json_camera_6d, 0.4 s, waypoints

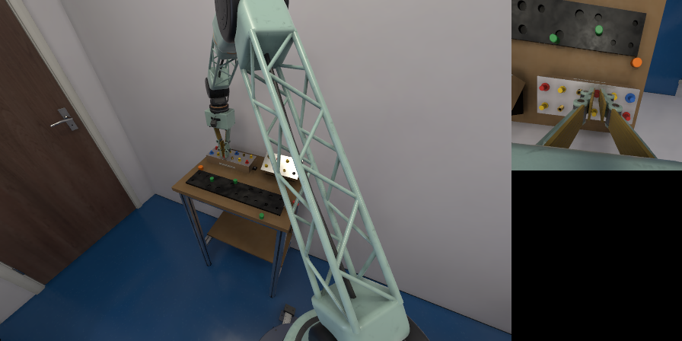R -170 -98 1014, 0 78 62, -91 -26 32, 12. Base. Head -21 39. Camera 1523, 0 -78 -63
{"arm": {"position": [-0.170, -0.098, 1.014], "rotation": [-0.407, 0.569, -0.715, -0.914, -0.255, 0.317], "gripper": 0.012}, "base": [0.000, 0.000, 0.000], "head": [-0.367, 0.682]}

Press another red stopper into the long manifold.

{"arm": {"position": [-0.170, -0.097, 1.014], "rotation": [-0.407, 0.570, -0.714, -0.913, -0.255, 0.317], "gripper": 0.027}, "base": [0.000, 0.000, 0.000], "head": [-0.365, 0.683]}
